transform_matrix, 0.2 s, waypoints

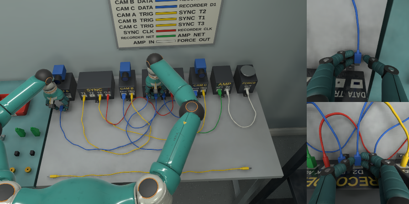R 648 -260 831, -1 1 -100, -4 100 1, 12, tips 0 -15 145, 12 14 146, -12 14 146. L 624 219 796, 1 0 -100, -1 100 0, 22, tips 0 21 145, 12 -18 146, -12 -18 146. Base. Camera -166 -252 1913, 58 0 -81, -4 -100 -3
right matrix: -0.999 -0.039 -0.013 0.648 -0.039 0.999 0.007 -0.260 0.013 0.007 -1.000 0.831; gripper: 0.012; thumb: 0.000 -0.015 0.145; index: 0.012 0.014 0.146; middle: -0.012 0.014 0.146
left matrix: -1.000 -0.012 0.005 0.624 -0.012 1.000 -0.001 0.219 -0.005 -0.001 -1.000 0.796; gripper: 0.022; thumb: 0.000 0.021 0.145; index: 0.012 -0.018 0.146; middle: -0.012 -0.018 0.146
base: 0.000 0.000 0.000

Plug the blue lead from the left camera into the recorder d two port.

right matrix: -1.000 -0.028 -0.002 0.649 -0.028 1.000 0.001 -0.260 0.002 0.001 -1.000 0.831; gripper: 0.000; thumb: 0.000 -0.006 0.141; index: 0.012 0.005 0.142; middle: -0.012 0.008 0.144
left matrix: -1.000 -0.009 -0.001 0.622 -0.009 1.000 -0.001 0.217 0.001 -0.001 -1.000 0.794; gripper: 0.014; thumb: 0.000 0.017 0.146; index: 0.012 -0.013 0.147; middle: -0.012 -0.013 0.147
base: 0.000 0.001 0.000
